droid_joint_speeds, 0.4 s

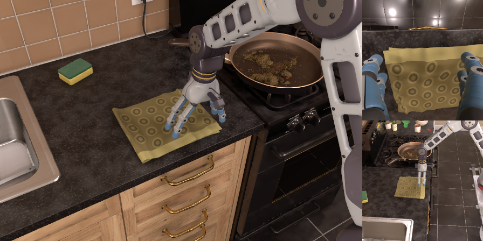R joints -3 27 107 8 46 -93, 809 55 56, 0 10 -99, -2 99 10, 126, tips 18 -76 146, 18 74 147, -18 74 147, -18 -77 145. Torso joints 403. Base. Camera 196 469 772, 62 -37 -69, -50 -87 2

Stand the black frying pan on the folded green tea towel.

[0.09, -0.06, -0.25, -0.23, 0.31, 0.10, 0.00, 0.000, 0.000, 0.000, 0.000, 0.000, 0.000, 0.000, 0.000, 0.000, 0.000, 0.000, 0.000, 0.000, 0.000, 0.000, 0.000]
